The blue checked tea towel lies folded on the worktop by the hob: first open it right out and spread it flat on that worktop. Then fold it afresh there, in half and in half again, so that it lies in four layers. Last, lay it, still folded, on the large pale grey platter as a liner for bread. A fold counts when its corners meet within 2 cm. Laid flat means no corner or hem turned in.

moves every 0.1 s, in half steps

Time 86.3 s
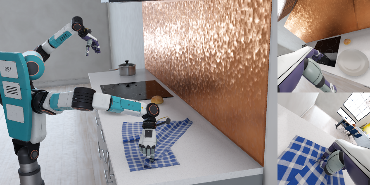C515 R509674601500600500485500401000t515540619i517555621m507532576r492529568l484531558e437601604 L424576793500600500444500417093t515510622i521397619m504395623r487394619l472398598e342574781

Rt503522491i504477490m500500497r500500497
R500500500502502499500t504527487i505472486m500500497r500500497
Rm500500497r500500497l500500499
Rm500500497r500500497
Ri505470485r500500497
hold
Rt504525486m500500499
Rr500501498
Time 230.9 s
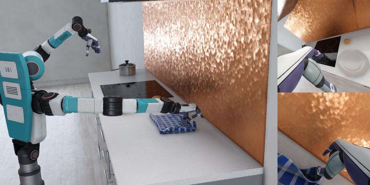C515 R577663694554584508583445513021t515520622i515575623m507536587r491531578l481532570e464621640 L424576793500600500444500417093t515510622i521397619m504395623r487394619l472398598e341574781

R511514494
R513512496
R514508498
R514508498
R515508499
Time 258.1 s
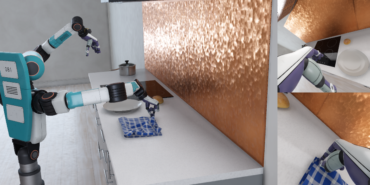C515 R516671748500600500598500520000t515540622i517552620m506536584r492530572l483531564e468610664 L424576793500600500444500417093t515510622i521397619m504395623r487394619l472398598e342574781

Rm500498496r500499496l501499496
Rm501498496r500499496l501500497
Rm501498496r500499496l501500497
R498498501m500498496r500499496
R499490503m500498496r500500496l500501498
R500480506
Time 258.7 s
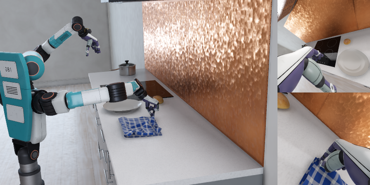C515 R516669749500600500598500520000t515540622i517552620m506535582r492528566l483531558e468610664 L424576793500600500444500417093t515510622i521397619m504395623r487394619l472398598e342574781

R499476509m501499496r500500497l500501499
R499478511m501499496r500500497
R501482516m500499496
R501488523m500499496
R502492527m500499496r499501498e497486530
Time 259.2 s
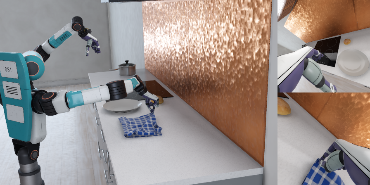C515 R516665753500600500598500520000t515540622i517552620m506534578r492528564l483531556e468608668 L424576793500600500444500417093t515510622i521397619m504395623r487394619l472398598e341574781

R504492524m500499496e497486530
R501492516m500499496e499498517
Rm500499496r500500499e500500506
Rm501499496
Rm501499496
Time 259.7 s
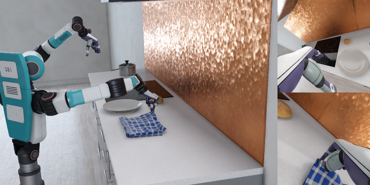C515 R516664756500600500598500520000t515540622i517552620m507533572r492529564l483531556e467607672 L424576793500600500444500417093t515510622i521397619m504395623r487394619l472398598e342574781

hold
R499500498
hold
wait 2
R499500498
R498508488499500504500
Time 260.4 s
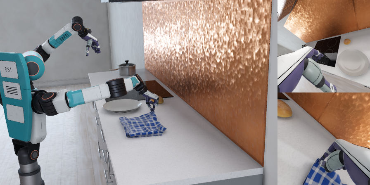C515 R516665756500600500598500520000t515540622i517552620m507533571r492529564l483531556e468607672 L424576793500600500444500417093t515510622i521397619m504395623r487394619l472398598e342574781

R497516478497500511500
R497520478496500514500
R496522482496500514500
R498524486497500516500
R499522490497500516500
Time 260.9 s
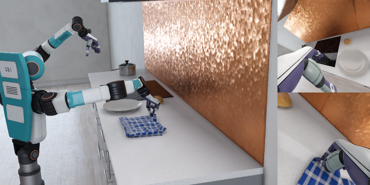C515 R515671751486599497597514519000t515540622i517552620m507533571r492529564l483531556e468609670 L424576793500600500444500417093t515510622i521397619m504395623r487394619l472398598e342574781

R498512494499500509500
hold
hold
R500500500
R501500502
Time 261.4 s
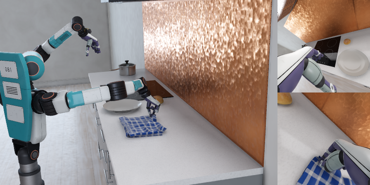C515 R515672751484599497597516519000t515540622i517552620m507533571r492529564l483531556e468610670 L424576793500600500444500417093t515510622i521397619m504395623r487394619l472398598e342574781

R503494510
R504488520501500502500
R506494525499500504500
R507500523498500507500
R505500515
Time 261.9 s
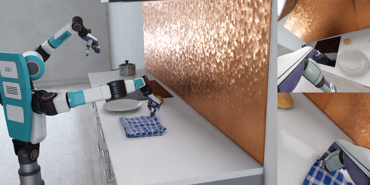C515 R516671756480598496596520519000t515540622i517552620m507533571r492529564l483531556e468610677 L424576793500600500444500417093t515510622i521397619m504395623r487394619l472398598e342574781

hold
hold
hold
hold
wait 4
R499500498500500494500t504530484i505475487m500500501r499500500l500500502
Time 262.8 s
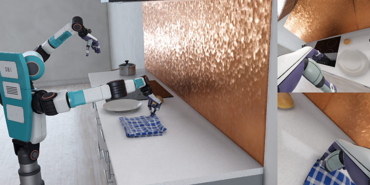C515 R516671756480598496596520519000t515540622i517552620m507533571r492529564l483531556e468610678 L424576793500600500444500417093t515510622i521397619m504395623r487394619l472398598e342574781

R497500499503500489500t502519492i503485494m499501507r499501505l501500506
R501500502504500486500t500503498i500501500m499500510r500501506l500500508
R507500502504500486500t500501500i500503501m500501508r500502511l500500507
R509500503502500487500t500498499i499506501m500501505
R511498503501500485500t500499499m500501504r499502506l500500502
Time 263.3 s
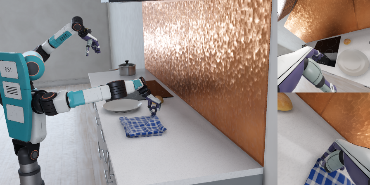C515 R518671757492600498598508520000t516539623i517556621m507533578r492530576l483531565e468610675 L424576793500600500444500417093t515510622i521397619m504395623r487394619l472398598e342574781

R510498505503500484500t499496499i499505501m500501503l500501506
R512498505504500486500t499493500i499506501m500501503e499496498
R513498506504500486500t500491500i499508501m500502506e499494503
R513494506504500486500t500490500i499510501
R508480504501500491500t500492500l500501501
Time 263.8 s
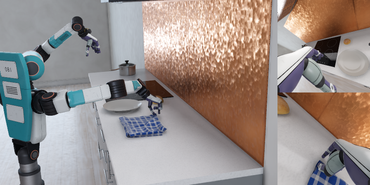C515 R522671758505600501598495520004t515531622i515565623m507535585r491532579l482532570e468609675 L424576793500600500444500417093t515510622i521397619m504395623r487394619l472398598e342574781

R502464499t500500501i500499500
R494454496499498498500t500499500i500501500
R489452491501494497500t500496500i500504500
R477466480501484497500t500492500i500508500l500500501
R463486470503472495500t500494500
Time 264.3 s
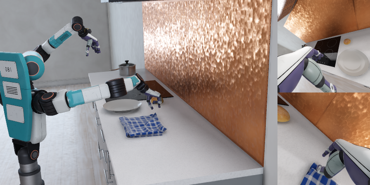C515 R520661756509600502596491525016t515523622i515573623m507536587r491532579l482532570e468607669 L424576793500600500444500417093t515510622i521397619m504395623r487394619l472398598e342574781

R457498465502468493500
R458498467502472493500e496510428
R472498480503482495500e496506455
Re498498486
hold
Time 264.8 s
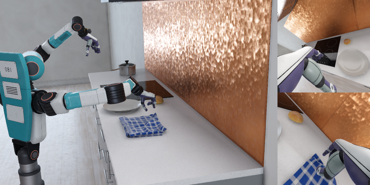C515 R512660750513599506589485544021t515520622i515575623m507536587r491532579l482532570e467609655 L424576793500600500444500417093t515510622i521397619m504395623r487394619l472398598e342574781

hold
hold
hold
hold
hold
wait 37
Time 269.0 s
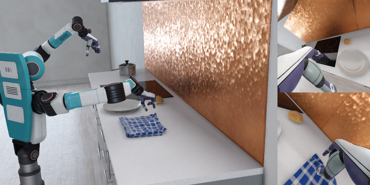C515 R512660750513599506589486544021t515520622i515575623m507536587r491532579l482532570e467608655 L424576793500600500444500417093t515510622i521397619m504395623r487394619l472398598e342574781

R512492458499506503500t500503500i500497500
R523486417497512505500t500499500i500500499
R529482400498514507500t500495500i500504500
R527482403498512507500t500493500i500508500
R526484405496512506500
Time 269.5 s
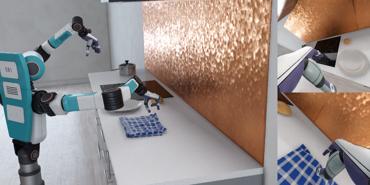C515 R517657733510599504593489536024t515518622i515577623m507536587r491532579l482532570e464613641 L425576793500600500444500417093t515510622i521397619m504395623r487394619l472398598e342574781

R527490403496512506500
R527494401498512507500
R526498399498512507500
R527498403497510505500
R525500403497510505500
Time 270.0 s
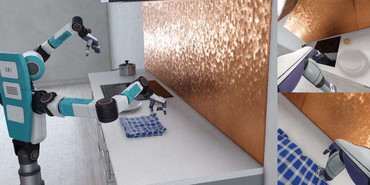C515 R524656706504600501596496526029t515514622i515581623m507536587r491532579l482532570e458622625 L424576793500600500444500417093t515510622i521397619m504395623r487394619l472398598e342574781

R525502402497510505500
R525502408497510505500
R516500444
R505500482
hold
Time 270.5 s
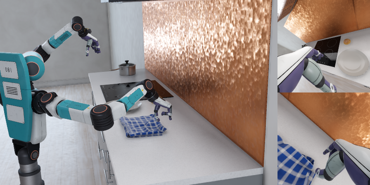C515 R529656685500600500598500520029t515514622i515581623m507536587r491532579l482532570e453627618 L424576793500600500444500417093t515510622i521397619m504395623r487394619l472398598e342574781

R498498501
R496502501t500501500i500502500
R493520511501500497500i500499500
R493542523500500494500
R493548523t500501500i500498500
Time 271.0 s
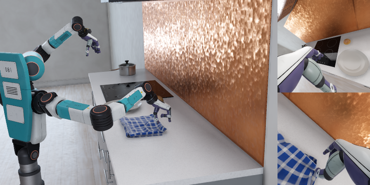C515 R528661687503600500598498519028t515515622i515581623m507536587r491532579l482532570e453628618 L424576793500600500444500417093t515510622i521397619m504395623r487394619l472398598e342574781

R494544514501500497500t500503500r500499498
R496540508t501510498i501492500m500499497r501499496l501500498
R497536503502500499500t500499500i499500500m500501500r500499499l500500501
R498522501t500502500i500497500m499500500r500500499l500500501
R499506496t499497501i499502500m500501502r500500501
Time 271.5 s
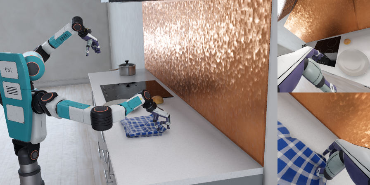C515 R528671690504600500598496519023t515519622i515577623m506536586r491531578l482532570e453628618 L424576793500600500444500417093t515510622i521397619m504395623r487394619l472398598e342574781

Rt500497501i500502500
Rt499500500i500504500
R500498500t500504500i500502500
Rt500505500
Rt500505500
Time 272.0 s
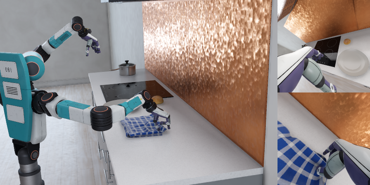C515 R528671690504600501598496519022t515521622i515580623m507537587r491531579l482532570e453628617 L424576793500600500444500417093t515510622i521397619m504395623r487394619l472398598e342574781

Rt500504500
Rt500504500
Rt500503500i500505500
Rt500504500
Rt500504500
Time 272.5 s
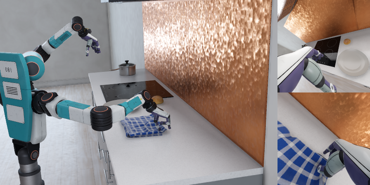C515 R528671690504600501598496519018t515527622i515584623m507537587r491531579l482532570e453628617 L424576793500600500444500417093t515510622i521397619m504395623r487394619l472398598e342574781

Rt500504500
Rt500504500
Rt500504500
Rt500504500
Rt500504500
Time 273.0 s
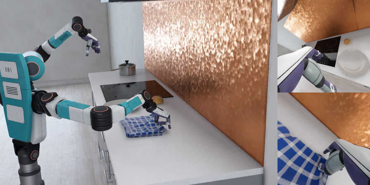C515 R528671690504600501598496519013t515533622i515585623m507537587r491531579l482532570e453628617 L424576793500600500444500417093t515510622i521397619m504395623r487394619l472398598e342574781

Rt500504500
Rt500503500
Rt500502500
Rt500502500
Rt500502500
Rt500503500
Rt500503500
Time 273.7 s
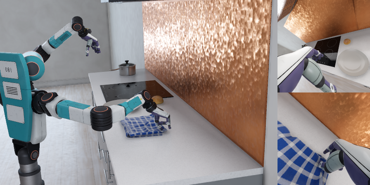C515 R528671690504600501598496519007t516539622i515585623m507537587r491531579l482532570e453628617 L424576793500600500444500417093t515510622i521397619m504395623r487394619l472398598e342574781

Rt500503500
Rt499503500
Rt499504499
hold
Rt500504499
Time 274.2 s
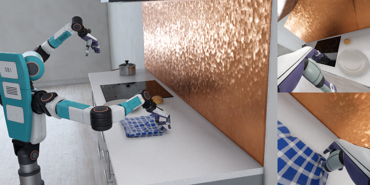C515 R527671690504600501598496520005t516541623i515585623m507537587r491531579l482532570e453628617 L424576793500600500445500417093t515510622i521397619m504395623r487394619l472398598e341574780

L500500500
L502500499
L500498500
hold
hold
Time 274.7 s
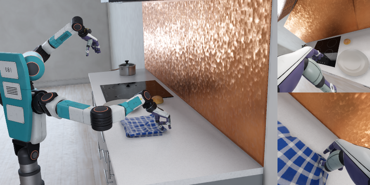C515 R528671690504600501598496519005t516541623i515585623m506537588r491531579l482532570e453628617 L424576793500600500444500417093t515510622i521397619m504395623r487394619l472398598e342574780

R498498501
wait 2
Rt500503498i500496500m500499499r500500499
Rt501512494i501485500m500498496r500499496l501500498
Rt499501500i500498500m500499499r500500499l500501501
Ri499500500m500499500
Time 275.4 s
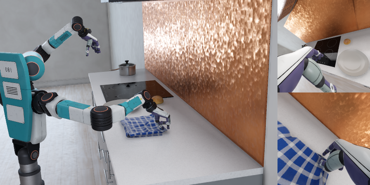C515 R528671690504600501598496519000t517544621i516576623m506537586r491531577l482532569e453628617 L424576793500600500444500417093t515510622i521397619m504395623r487394619l472398598e342574781

Ri499499500r500500501
Rt499503500i500497500
Rt499505499i500499500
Ri500498500
Rt499506499i500495500
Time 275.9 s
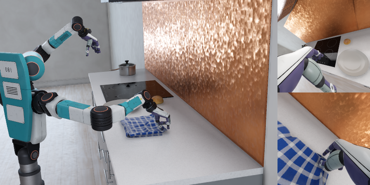C515 R528671690504600501598496519000t516541623i515575623m506537587r491531578l482533571e453628617 L424576793500600500444500417093t515510622i521397619m504395623r487394619l472398598e342574781

Ri500492500
Ri500492500
Rt499507498i500493499
Ri500494499
hold
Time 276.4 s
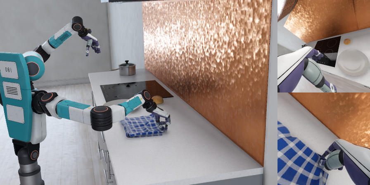C515 R528671690504600501598496519000t516542624i516563622m506538588r491531578l482533571e453628617 L424576793500600500444500417093t515510622i521397619m504395623r487394619l472398598e342574781

Ri500500501
hold
hold
Rt499502498i500497499
Ri501495499
Ri500499500
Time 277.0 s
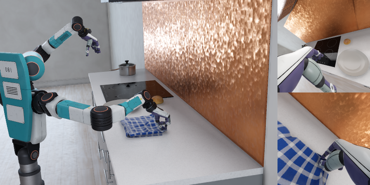C515 R528671690504600501598496519000t516541623i516561622m506537587r491531578l482533571e453628617 L424576793500600500444500417093t515510622i521397619m504395623r487394619l472398598e342574781

Rt499501499i500503501
Ri500503500
Ri500498500
Rt499501499i500499500
Ri500501500
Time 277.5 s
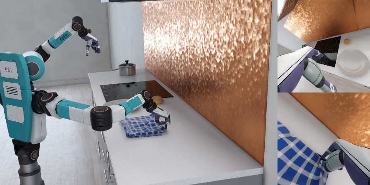C515 R528671690504600501598496519000t516540622i516562622m506537587r491531578l482533571e453628617 L424576793500600500444500417093t515510622i521397619m504395623r487394619l472398598e342574781

Rt499500500i500499500
Rt499500500i500496499
hold
Ri500497499
Ri499504501
Ri499505501
hold
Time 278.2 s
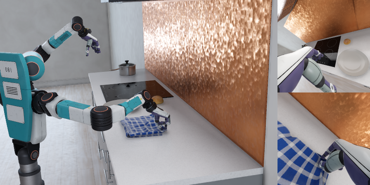C515 R528671690504600501598496519000t516539623i516562622m506537587r491531578l482533571e453628617 L424576793500600500444500417093t515510622i521397619m504395623r487394619l472398598e342574781

Ri500498500
Ri500496499
Ri500495499
Ri500497499
Ri499503501
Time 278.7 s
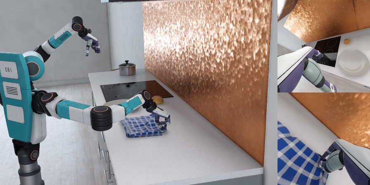C515 R528671690504600501598496519000t516539622i516558621m506537587r491531578l482533571e453628617 L424576793500600500444500417093t515510622i521397619m504395623r487394619l472398598e342574781

Ri500501500
Ri499504501
Ri500501500
Ri499502500
Ri500501500
Ri499502500
Ri499502501
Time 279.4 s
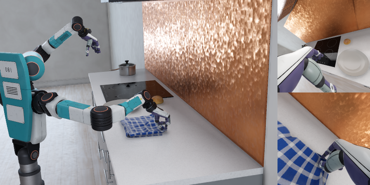C515 R528671690504600501598496519000t516539622i516563622m506537587r491531578l482533571e453628617 L424576793500600500444500417093t515510622i521397619m504395623r487394619l472398598e342574781

hold
hold
Ri500498500
Ri500496499
Ri501495499
Ri500498500
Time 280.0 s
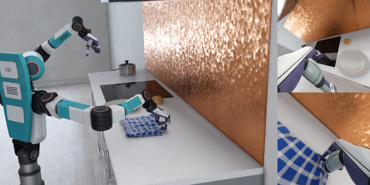C515 R528671690504600501598496519000t516539622i516561622m506537587r491531578l482533571e453628617 L424576793500600500444500417093t515510622i521397619m504395623r487394619l472398598e342574781

Ri499503501
hold
Rt499498500i500498500
R502496499499500504500t499493499i500499500
R504488501497500511500t499490499i499504500
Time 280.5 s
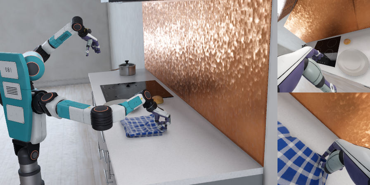C515 R528671690501600500598499519000t515535622i516561622m506536587r491531578l482533571e453628618 L424576793500600500444500417093t515510622i521397619m504395623r487394619l472398598e342574781

R507484502497500516500t500488500i499509501
R509484503497500516500t500488500i499511501
R509486503497500516500t500490500i500510500
R509490503495500518500i500506500
R511494503495500518500
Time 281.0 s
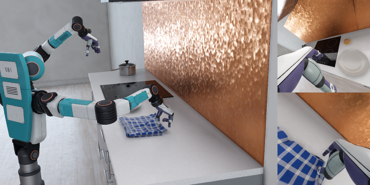C515 R530667690485599497597516519020t515520622i515575623m506536587r491531578l482533571e458623625 L424576793500600500444500417093t515510622i521397619m504395623r487394619l472398598e342574781

R513498502495500518500
R513502500496500520500e518474536
R513502500496500520500e515472539
R511502501497500518500e515476539
R508506499497500516500e512484536
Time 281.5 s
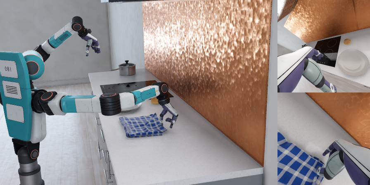C515 R533668691467594494592534518021t515520622i515575623m506536587r491531578l482533571e462617635 L424576794500600500444500417093t515510622i521397619m504395623r487394619l472398598e341573781

R506506500496500514500e510486532
R502504499496500514500
R500504500497500509500
R501504502
R501500502
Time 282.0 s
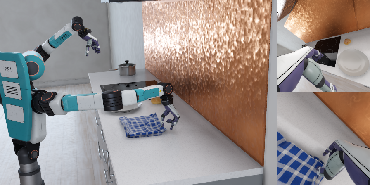C515 R533669691459591491589542517021t515520622i515575623m506536587r491531578l482533571e465614641 L424576793500600500444500417093t515510622i521397619m504395623r487394619l472398598e341574781

hold
hold
hold
R499498496 L501500497
R498498494
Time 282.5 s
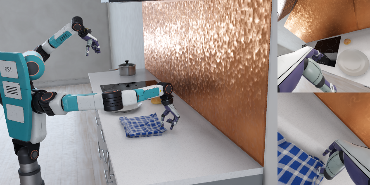C515 R533669691459591491589542517021t515520622i515575623m506536587r491531578l482533571e465614642 L424576793500600500444500417093t515510622i521397619m504395623r487394619l472398598e341574781

L499498498
hold
hold
R497500499
R491504492
R484508488
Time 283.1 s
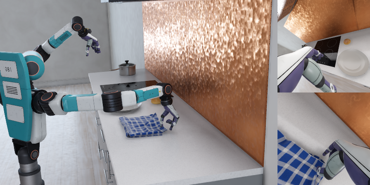C515 R532670689459591491589542517021t515520622i515575623m506536587r491531578l482533571e464615640 L424576793500600500444500417093t515510622i521397619m504395623r487394619l472398598e342574781

R477506488
R474502492
R473500494
R473498494
R477492495
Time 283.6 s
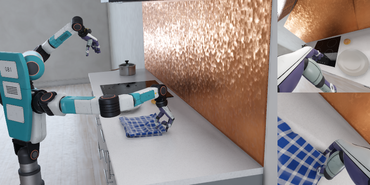C515 R525670687459591491589542517021t515520622i515575623m506536587r491531578l482533571e461618632 L424576793500600500444500417093t515510622i521397619m504395623r487394619l472398598e342574781

R482490495t500502500i500497500
Rt501505500i501494500m500500499r500500499l501500500
R500498500t500502500i500498500m499500500
R504500501t500503500i500498500m500500501
R504500501t500506499i500492499m500500499r500500499
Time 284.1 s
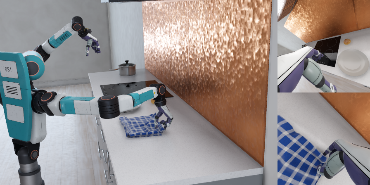C515 R524670687459591491589542517015t515524622i515571623m506536587r491531578l482532570e461619631 L424576793500600500444500417093t515510622i521397619m504395623r487394619l472398598e342574781

R504500501t500501500i500498500m501500500
R504502501t500502501i500497500m500500501
R504502501t500503501i500498500m500500501
R504502501t500504500i500495499
R504500501t500506499i500496499
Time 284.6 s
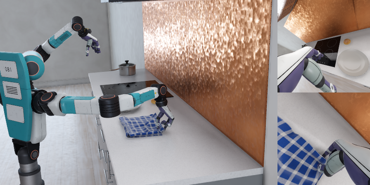C515 R526670687459591491589542517006t515529622i516564622m506536587r492532578l482532570e461618632 L424576793500600500444500417093t515510622i521397619m504395623r487394619l472398598e342574781

R504500501t500506498i500495499m500500499
R504500501t501514495i502487497m500498496r500499496l501499497
R504502501t500501501i499505501m499500500r499500500l500500501
R506502500t499499502i499506501m500501501r500500501
R506500500t499499502i499504501m500501502
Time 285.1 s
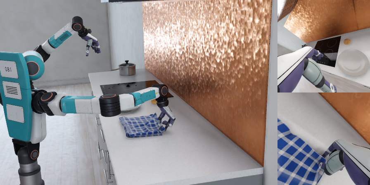C515 R527671688459591491589542517000t515535622i516564622m506536586r491531578l482532570e462618634 L424576793500600500444500417093t515510622i521397619m504395623r487394619l472398598e342574781

R504500501t500503501i500499500
Rt500505500i500499500
Rt500505500i500498500
R500498500t500505500i501496499
Rt500505500i501495499 L500500500
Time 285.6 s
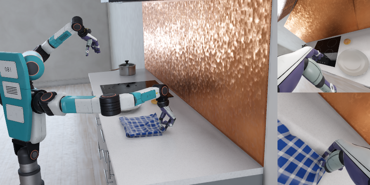C515 R528671688459591491589542517000t515539623i516560622m506537587r492531578l482532571e462617635 L424576793500600500444500417093t515510622i521397619m504395623r487394619l472398598e341574781

R500500500t500505499 L500500500
Rt500507499i499504501
Ri499502501
R499500498t500507499i500498500
Rt500507498
